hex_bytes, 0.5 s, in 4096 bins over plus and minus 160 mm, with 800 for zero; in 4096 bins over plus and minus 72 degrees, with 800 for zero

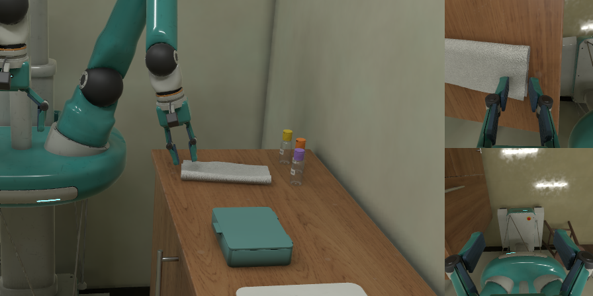R -356 469 1291, 0 100 0, -98 0 -20, 96. L -43 616 1603, 27 96 1, -96 27 -1, 30. Camera 1458, 3 35 94, 100 -7 0

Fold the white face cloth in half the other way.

8008008008008008000007F38588E17DE8067DFB0B
